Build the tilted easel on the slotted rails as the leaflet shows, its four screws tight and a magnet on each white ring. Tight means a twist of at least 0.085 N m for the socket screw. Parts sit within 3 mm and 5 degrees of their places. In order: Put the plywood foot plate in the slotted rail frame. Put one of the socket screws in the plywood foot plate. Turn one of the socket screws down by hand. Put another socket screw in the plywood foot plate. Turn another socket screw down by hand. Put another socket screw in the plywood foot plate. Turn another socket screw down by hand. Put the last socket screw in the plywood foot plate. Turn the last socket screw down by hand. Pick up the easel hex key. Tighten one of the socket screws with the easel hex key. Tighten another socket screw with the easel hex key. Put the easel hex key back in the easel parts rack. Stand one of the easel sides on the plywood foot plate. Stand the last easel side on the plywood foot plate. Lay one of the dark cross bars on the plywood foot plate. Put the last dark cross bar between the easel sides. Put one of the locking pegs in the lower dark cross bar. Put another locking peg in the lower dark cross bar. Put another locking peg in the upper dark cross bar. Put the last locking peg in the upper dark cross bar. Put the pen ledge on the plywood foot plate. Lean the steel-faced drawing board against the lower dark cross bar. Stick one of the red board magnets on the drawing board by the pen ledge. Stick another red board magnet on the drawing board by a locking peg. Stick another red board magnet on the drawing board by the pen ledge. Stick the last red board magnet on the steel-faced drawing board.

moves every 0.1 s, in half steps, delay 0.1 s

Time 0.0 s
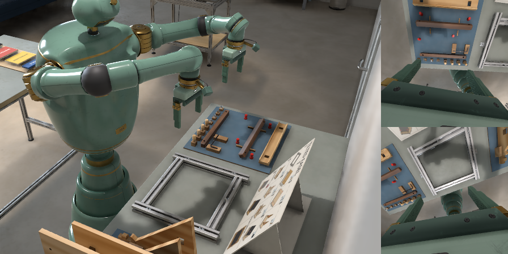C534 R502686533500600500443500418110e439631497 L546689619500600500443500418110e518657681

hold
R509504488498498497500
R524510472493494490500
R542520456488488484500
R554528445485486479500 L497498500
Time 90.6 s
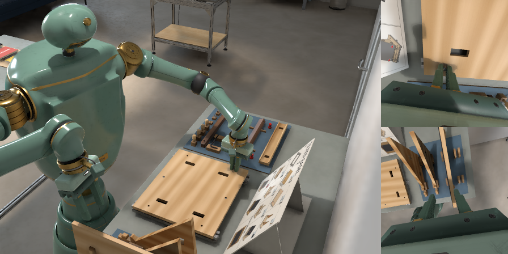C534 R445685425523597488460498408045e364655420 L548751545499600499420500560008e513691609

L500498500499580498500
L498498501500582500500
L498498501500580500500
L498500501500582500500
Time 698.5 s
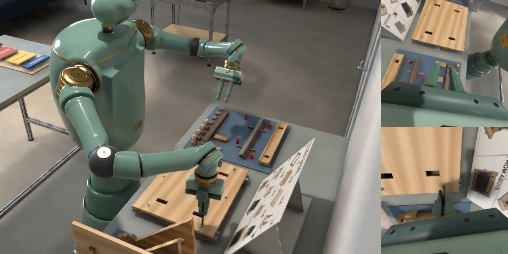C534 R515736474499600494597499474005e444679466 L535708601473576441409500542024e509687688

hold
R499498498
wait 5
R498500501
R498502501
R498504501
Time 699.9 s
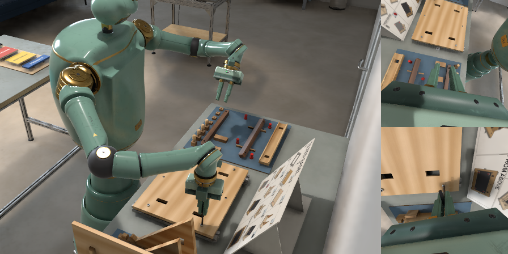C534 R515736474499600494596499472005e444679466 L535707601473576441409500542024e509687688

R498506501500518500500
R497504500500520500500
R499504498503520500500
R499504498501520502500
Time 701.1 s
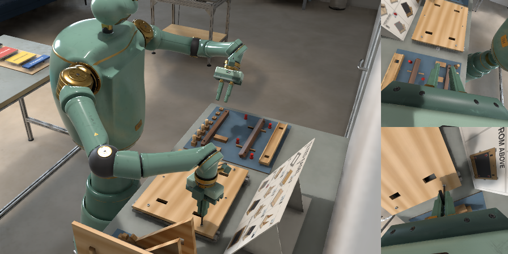C534 R514737474497600496578500437005e445678466 L535708601473576441409500542024e509687688

hold
hold
R500498503
hold
hold
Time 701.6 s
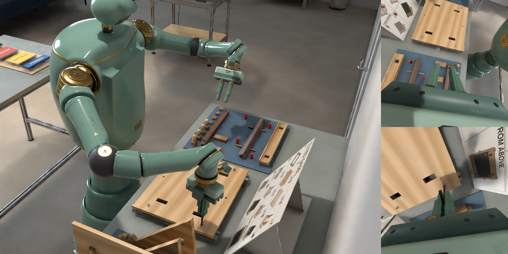C534 R514737474497600495578500437005e445677466 L535707601473576441409500542024e509687688

hold
R500500500
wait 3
R500502500
hold
R498504501
R500504500500496500500
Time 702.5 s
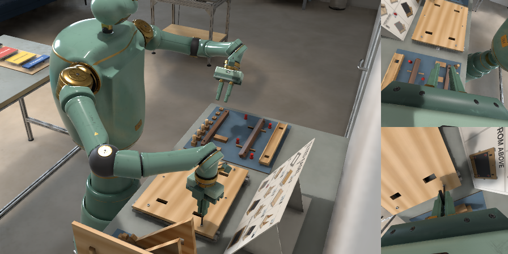C534 R515737474497600495578500437005e445677466 L535707601473576441409500542024e509687688

R498504501500488500500
R498500501500484500500
R499500498502482499500
R499502498502480499500
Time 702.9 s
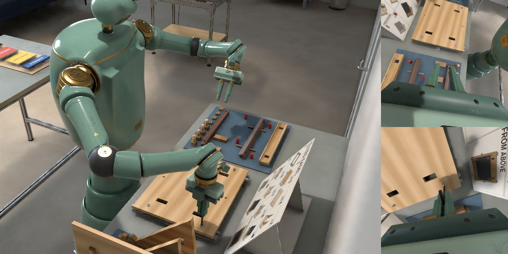C534 R514737474497600495583499444005e445678466 L535708601473576441409500542024e509687688

R500500500500480500500
R500500500498482501500
R500498500500482500500
R500498500500482500500
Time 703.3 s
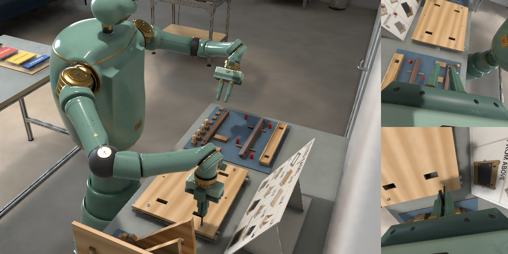C534 R515737474497600495590500457005e444678466 L535708601473576441409500542024e509687688

R500498500500482500500
R500498500500482500500
R500498500500480500500
R498498501499484498500
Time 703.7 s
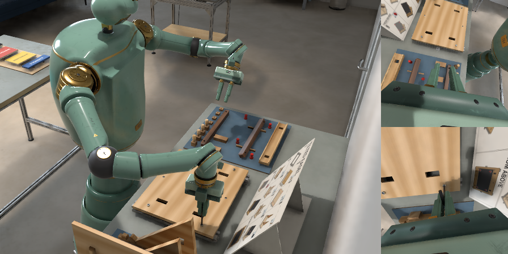C534 R515737474498600495595500470005e444679466 L535707601473576441409500542024e509687688

R498494501
R500492500
R500490500
hold
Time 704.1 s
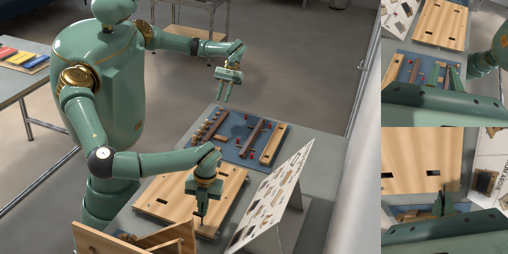C534 R515736474499600494597499475005e444679466 L535707601473576441409500542024e509687688

R500498500
hold
R503498500
hold
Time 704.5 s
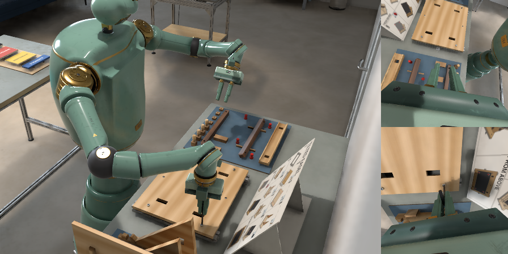C534 R515736474499600494597499475005e444678466 L535708601473576441409500542024e509687688

R501500502
hold
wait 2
R498502501
R498504501
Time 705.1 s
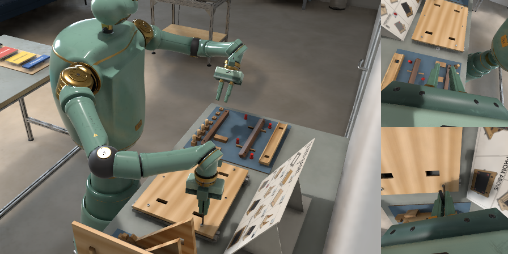C534 R515736474499600494597499475005e444679466 L535708601473576441409500542024e509687688

R498504501
R500506500501504502500
R500506500501512502500
R498504501500518500500
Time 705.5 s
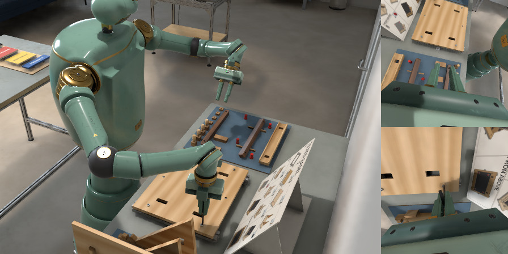C534 R515736474499600494596500474005e445679466 L535707601473576441409500542024e509686688

R498504501500518500500
R497504500502518499500
R498504501500520500500
R497506500500520500500
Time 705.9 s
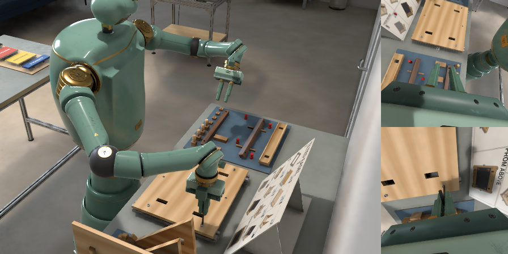C534 R515736475498600495592499462005e445678466 L535708601473576441409500542024e509687688

R499504498501520502500
R499504498501520502500
R497504500500520500500
R499504498500520500500
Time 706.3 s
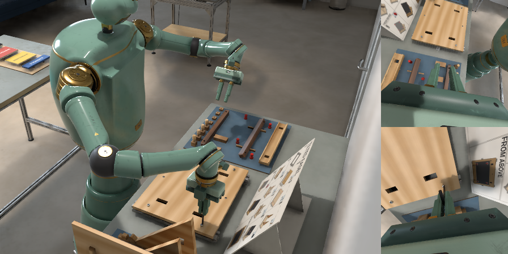C534 R515736475497600495586500449005e445678467 L535708601473576441409500542024e509687688

R497504500500518500500
R497504500500514500500
R497504500500508500500
R499502498
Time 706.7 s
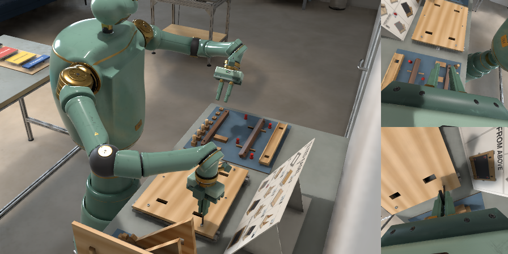C534 R515736475497600495579499439005e445678466 L535708601473576441409500542024e509687688

hold
R500500500
hold
R499498498
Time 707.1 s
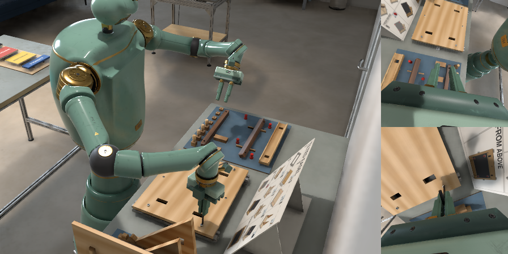C534 R515736475497600496578500437005e445677466 L535708601473576441409500542024e509687688

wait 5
R500500500
R500504500
hold
R498506501
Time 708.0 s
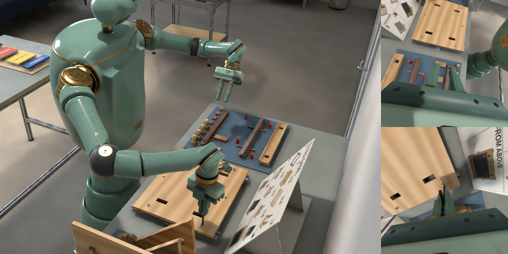C534 R515736474497600496578500437005e445677466 L535707601473576441409500542024e509686688

R498506501500496500500
R500506500500488500500
R500506500501482502500
R499504498501482502500
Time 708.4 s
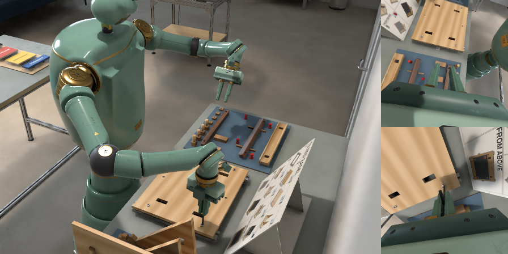C534 R515736474497600495580499440005e445678466 L535707601473576441409500542024e509687688

R497504500500482500500
R499504498500480500500
R499504498500480500500
R497504500500482500500
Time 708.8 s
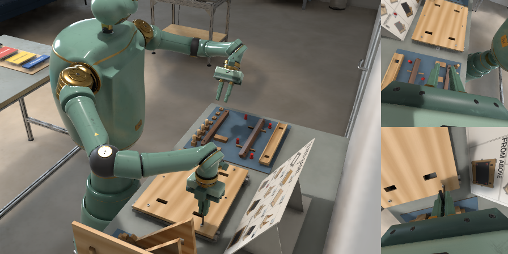C534 R515736474498600495589500454005e445678466 L535707601473576441409500542024e509687688

R497504500500482500500
R497504500500480500500
R499504498500480500500
R500504500498480501500
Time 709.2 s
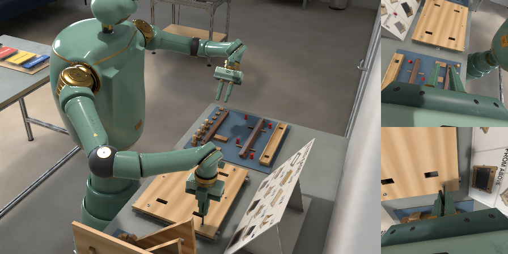C534 R515736474499600495594499465005e444678466 L535707601473576441409500542024e509687688

R500504500498486501500
R500504500500492500500
R499502498
hold
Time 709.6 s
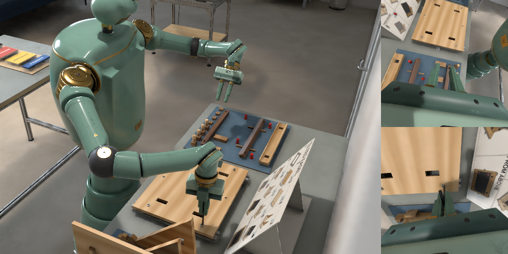C534 R515736474499600494597500474005e445679466 L535707601473576441409500542024e509687688

R497500500
R497498500
hold
hold
hold
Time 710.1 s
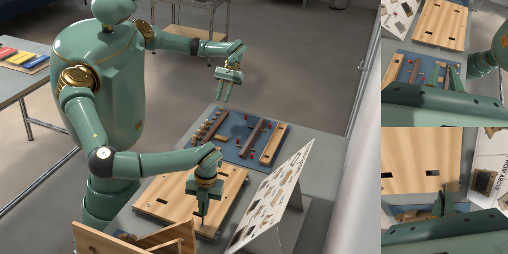C534 R515736474499600495597500475005e444679466 L535707601473576441409500542024e509687688

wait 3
R500500500
R500502500
R500504500
R500506500
R500506500500504500500
R499506498500512500500
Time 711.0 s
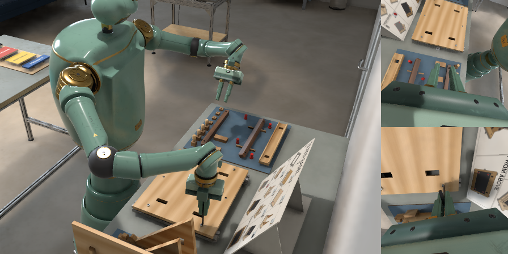C534 R515736474499600494597500474005e444679466 L535707601473576441409500542024e509686688

R497506500500518500500
R497506500500520500500
R497504500500520500500
R499504498501518502500
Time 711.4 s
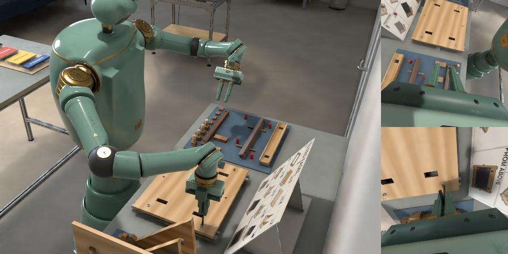C534 R515736474499600494593499463005e444679466 L535708601473576441409500542024e509687688

R499504498501518502500
R498506501500520500500
R498506501500520500500
R498504501500520500500
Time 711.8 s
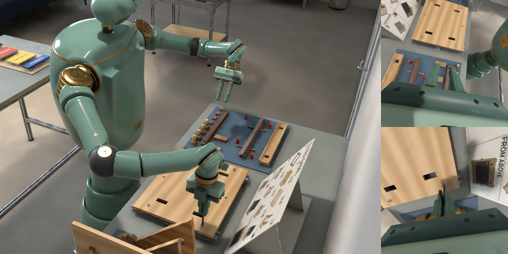C534 R515736474498600495587499450005e445678466 L535707601473576441409500542024e509687688

R497504500500520500500
R497504500500520500500
R499504498501514502500
R500504500501508502500
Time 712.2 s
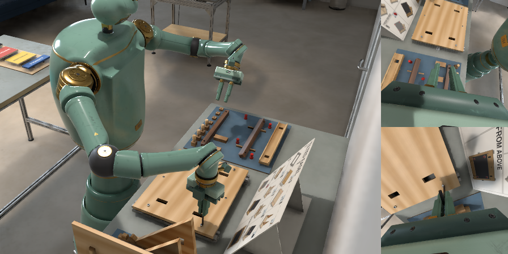C534 R515736474497600495579499439005e445678466 L535707601473576441409500542024e509687688

R498502501
hold
R497500500
R497498500
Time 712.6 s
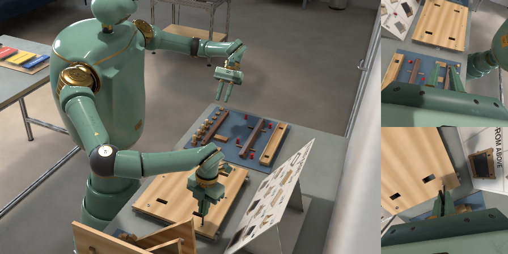C534 R515736474497600496578500437005e445677466 L535708601473576441409500542024e509687688

hold
R497498500
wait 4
R500500500
R500502500
R498504501
R498506501
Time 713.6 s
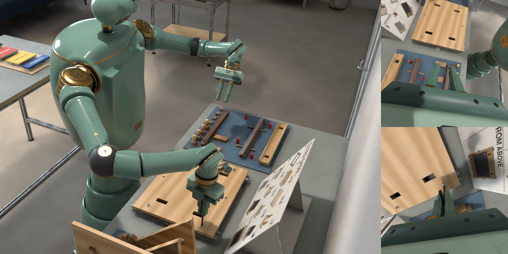C534 R515736474497600496578500437005e445677466 L535707601473576441409500542024e509687688

R500506503500496500500
R498506501500488500500
R500506500500482500500
R500504500500480500500
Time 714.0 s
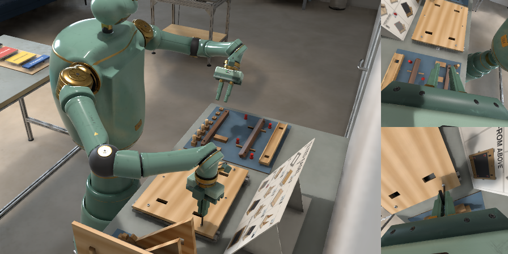C534 R515736474497600495580499440005e445678466 L535707601473576441409500542024e509687688

R500504500500480500500
R498504501500480500500
R500504500501482502500
R500504500501482502500
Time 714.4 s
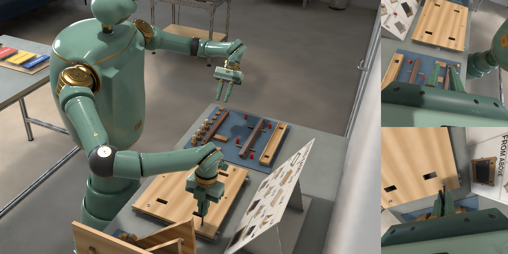C534 R515736474498600494588499452005e445678466 L535708601473576441409500542024e509687688

R498504501500480500500
R500504500500480500500
R497504500502482499500
R497504500502482499500
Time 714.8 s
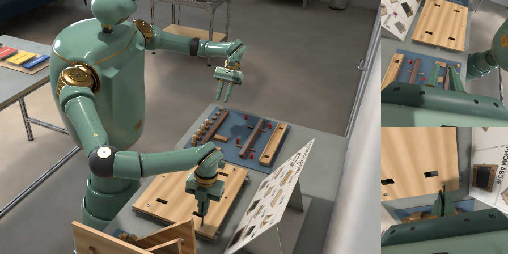C534 R515736474498600494594500465005e445679466 L535707601473576441409500542024e509687688

R497504500500484500500
hold
R500502500
hold
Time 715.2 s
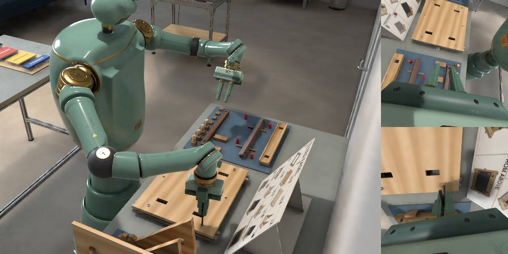C534 R515736474499600494597499474005e444679466 L535707601473576441409500542024e509687688

R497500500
R497498500
R496498501
R497498502
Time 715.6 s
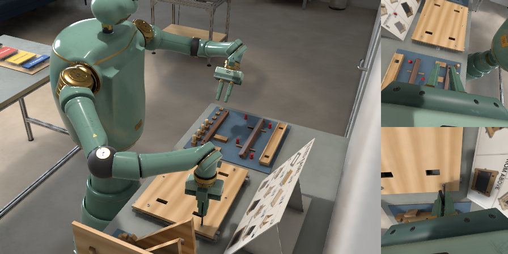C534 R515736474499600494597500475005e444679466 L535708601473576441409500542024e509687688

R497498502
hold
hold
hold
R500500500
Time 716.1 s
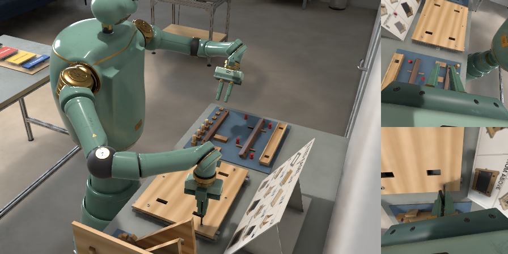C534 R514736474499600494597500475005e443679466 L535707601473576441409500542024e509687688

R500502500
R500504500
R500506500
R497506500500504500500
R497502500500512500500
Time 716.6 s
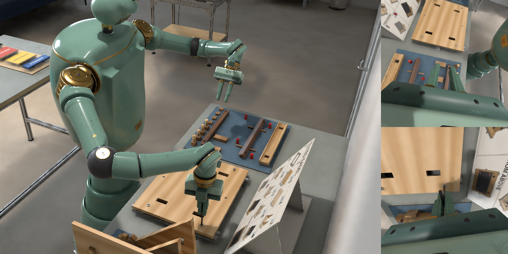C534 R515737474499600495597500474005e444679466 L535707601473576441409500542024e509687688

R498502501500516500500
R498502501498518501500
R500502503498520501500
R501500502501520502500
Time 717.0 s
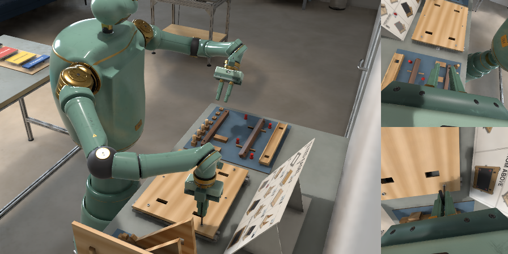C534 R514737474499600495594499466005e444679466 L535707601473576441409500542024e509687688

R501498502501518502500
R500498500500518500500
R500498500500518500500
R500498500502520499500
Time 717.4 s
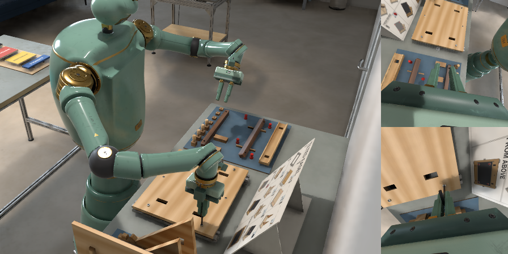C534 R515737474497600495588500452005e445678466 L535708601473576441409500542024e509687688

R500498503499520498500
R500498503499518498500
R498498501500514500500
R500494500
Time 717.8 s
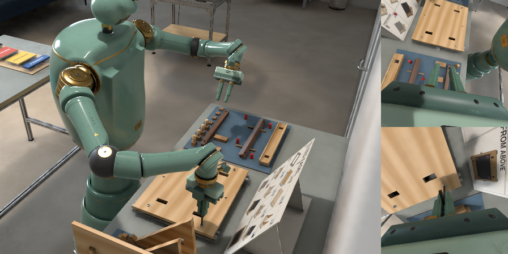C534 R514737474497600495581499441005e445678466 L535707601473576441409500542024e509687688

R500492500
R498490501
hold
R498498501
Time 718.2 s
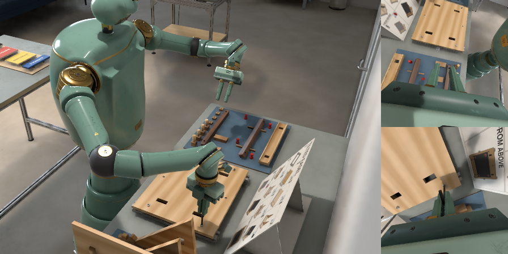C534 R515736474496600495578500437005e445677466 L535707601473576441409500542024e509687688

hold
R500500503
hold
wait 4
R500502500
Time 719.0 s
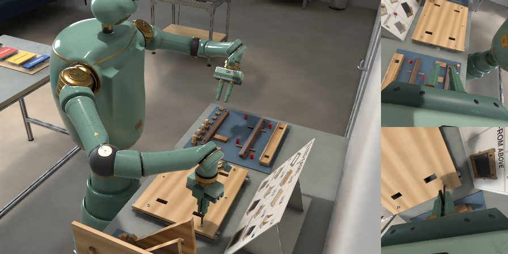C534 R514736475496600495578500437005e445677466 L535708601473576441409500542024e509687688

R500504500
R498504501
R498506501500496500500
R497506500502488499500
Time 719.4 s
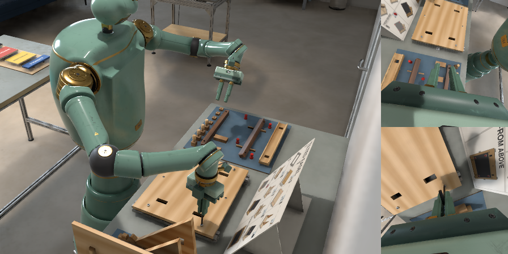C534 R515736475497600495578500438005e445678466 L535707601473576441409500542024e509687688

R497504500502482499500
R499504498500482500500
R500504500500482503500
R499504498500480500500
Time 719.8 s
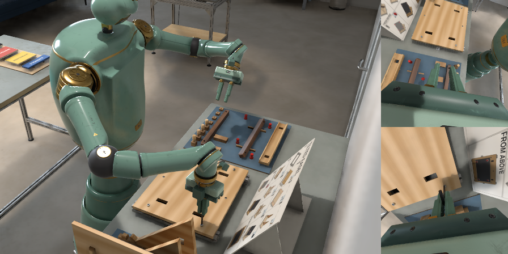C534 R515736475498600495585500447005e444678466 L535708601473576441409500542024e509687688

R500504500500480500500
R500504500500480500500
R498504501500480500500
R498504501500480500500
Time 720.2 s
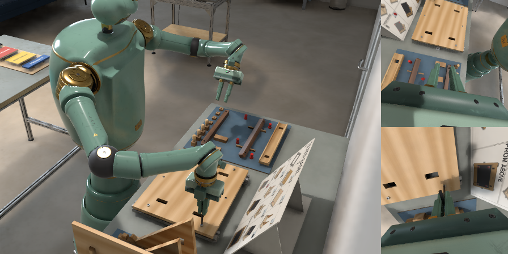C534 R515736475498600495592500460005e445678466 L535707601473576441409500542024e509687688

R497504500500480500500
R497504500500480500500
R497504500500486500500
hold
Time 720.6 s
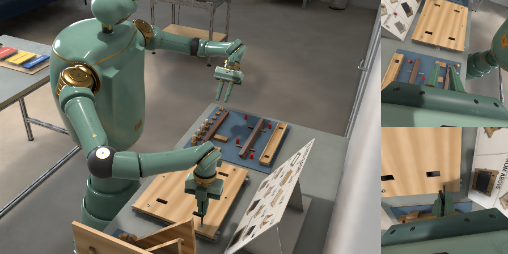C534 R515736475499600494596499473005e444679466 L535707601473576441409500542024e509687688

R499502498501498502500
hold
R500498500
hold
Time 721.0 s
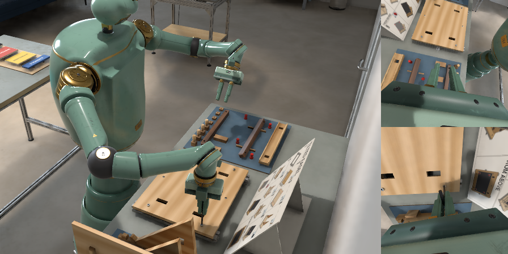C534 R515736475499600495597500474005e444679466 L535708601473576441409500542024e509687688

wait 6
R500500500
R500502500
R500504500
R501506502
R501506502500504500500
R500506500500510500500
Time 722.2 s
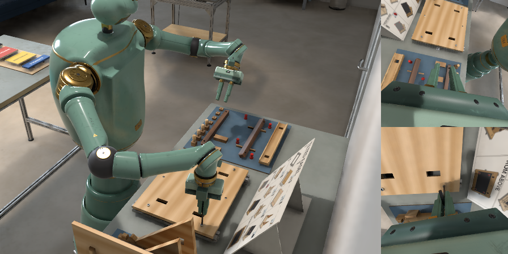C534 R515736475499600495597500474005e444679466 L535707601473576441409500542024e509686688

R498504501500516500500
R498504501500520500500
R498504501500520500500
R498504501500520500500
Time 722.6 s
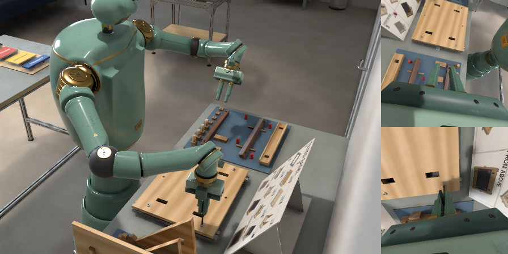C534 R515736475498600494594500466005e445679466 L535708601473576441409500542024e509687688

R498506501500520500500
R498506501500518500500
R498504501500518500500
R500504500501520502500
